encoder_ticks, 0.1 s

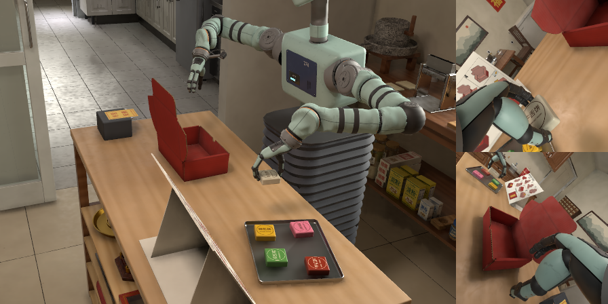R joints 49 88 -34 133 94 -55 36, 429 -199 198, 13 12 -98, 73 66 18, 61, tips 13 3 105, 17 76 106, 3 77 105. L joints 24 89 -17 114 94 -63 36, 472 375 135, 0 1 -100, -96 27 0, 52, tips 12 -7 104, 18 -71 106, 3 -71 105. Torso joints 246. Base. Camera 1242 1450 877, -45 -77 -46, -87 48 5
2600,3046,1666,3563,3122,1419,2462,61,13,3,105,17,76,106,3,77,105,2319,3064,1851,3344,3123,1336,2457,52,12,-7,104,18,-71,106,3,-71,105,246,0,0,2048

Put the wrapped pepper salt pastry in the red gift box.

2599,3046,1666,3563,3122,1421,2461,61,13,2,105,17,77,106,3,76,105,2430,2993,1771,3407,3039,1238,2637,37,13,-18,105,18,-65,105,3,-67,105,246,0,0,2048
